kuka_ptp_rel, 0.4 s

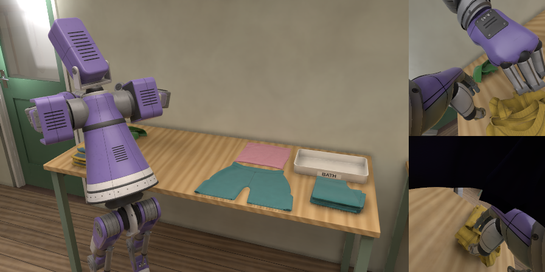R joints 89 46 -65 76 110 -98 -94, 475 -221 152, 0 0 -100, -56 83 0, 40, tips 15 20 124, 21 74 125, 4 74 125, -13 75 121. L joints 99 3 -81 66 69 -55 7, 571 -153 154, 0 0 -100, -56 83 0, 40, tips 15 -19 124, 21 -74 125, 4 -75 125, -13 -75 122. Torso joints 456. Base. Camera -1304 418 879, 76 -52 -39, -57 -82 -1

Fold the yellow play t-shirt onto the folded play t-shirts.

R: PTP_REL {A1 0.36, A2 0.28, A3 0.38, A4 1.05, A5 0.33, A6 -0.35, A7 1.09}
R: GRIP(40.4)
L: PTP_REL {A1 0.55, A2 0.50, A3 0.41, A4 1.02, A5 0.15, A6 -0.82, A7 0.43}
L: GRIP(40.4)
